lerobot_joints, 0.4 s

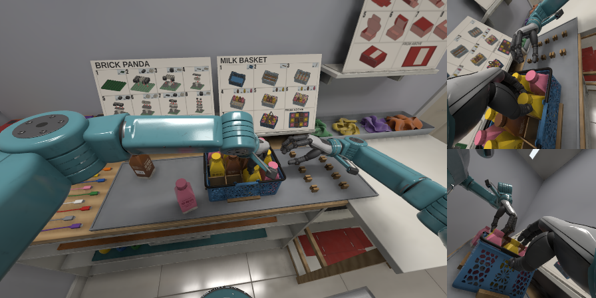R joints 42 58 -38 67 161 -82 -92, 483 -302 135, 5 84 -55, 24 52 82, 44, tips 15 17 124, 21 76 126, 4 76 125. L joints 100 -2 -93 94 58 -65 56, 448 -163 146, 3 0 -100, -68 73 -2, 22, tips 16 -28 124, 22 -66 125, 4 -64 125. Torso joints 255. Camera 170 -14 514, 71 -13 -69, -18 -98 0
{"right_j1.pos": 42.0, "right_j2.pos": 58.2, "right_j3.pos": -38.0, "right_j4.pos": 67.3, "right_j5.pos": 160.8, "right_j6.pos": -82.0, "right_j7.pos": -91.7, "right_grip.pos": 46, "right_thumb_x.pos": 14.9, "right_thumb_y.pos": 17.2, "right_thumb_z.pos": 124.3, "right_index_x.pos": 20.9, "right_index_y.pos": 76.1, "right_index_z.pos": 125.8, "right_middle_x.pos": 3.8, "right_middle_y.pos": 75.9, "right_middle_z.pos": 125.3, "left_j1.pos": 99.9, "left_j2.pos": -1.8, "left_j3.pos": -92.6, "left_j4.pos": 93.9, "left_j5.pos": 58.2, "left_j6.pos": -64.6, "left_j7.pos": 56.1, "left_grip.pos": 23, "left_thumb_x.pos": 15.8, "left_thumb_y.pos": -28.1, "left_thumb_z.pos": 124.1, "left_index_x.pos": 21.7, "left_index_y.pos": -65.7, "left_index_z.pos": 125.0, "left_middle_x.pos": 4.3, "left_middle_y.pos": -64.4, "left_middle_z.pos": 124.9, "t1.pos": 255.4}

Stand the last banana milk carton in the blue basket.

{"right_j1.pos": 42.0, "right_j2.pos": 58.2, "right_j3.pos": -38.0, "right_j4.pos": 67.3, "right_j5.pos": 160.8, "right_j6.pos": -82.0, "right_j7.pos": -91.7, "right_grip.pos": 46, "right_thumb_x.pos": 14.8, "right_thumb_y.pos": 17.4, "right_thumb_z.pos": 124.3, "right_index_x.pos": 21.4, "right_index_y.pos": 76.0, "right_index_z.pos": 125.3, "right_middle_x.pos": 3.9, "right_middle_y.pos": 76.4, "right_middle_z.pos": 125.3, "left_j1.pos": 99.8, "left_j2.pos": -1.8, "left_j3.pos": -92.6, "left_j4.pos": 93.9, "left_j5.pos": 58.2, "left_j6.pos": -64.6, "left_j7.pos": 56.0, "left_grip.pos": 27, "left_thumb_x.pos": 15.9, "left_thumb_y.pos": -25.5, "left_thumb_z.pos": 124.1, "left_index_x.pos": 21.6, "left_index_y.pos": -68.4, "left_index_z.pos": 125.1, "left_middle_x.pos": 4.0, "left_middle_y.pos": -66.9, "left_middle_z.pos": 124.9, "t1.pos": 255.3}
